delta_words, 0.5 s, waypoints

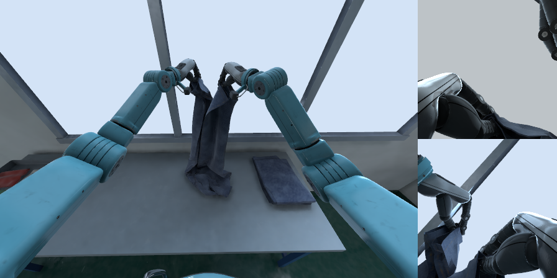R 52 191 567, -36 71 61, -27 -70 66, 0, tips 14 40 126, 22 50 126, 6 51 127. L -51 191 652, 37 64 67, -26 77 -58, 0, tips 17 -40 125, 22 -53 126, 6 -47 125. Base. Head 0 40. Camera 859, 0 64 77, 100 0 0

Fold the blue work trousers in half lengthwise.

R right 4 down 65 away 39 tipaway 3 tipleft 1t505537484i496478489m499488493 L left 3 down 65 away 17 tipaway 1 tipright 1t502468485i497522489m499510494 B500500500
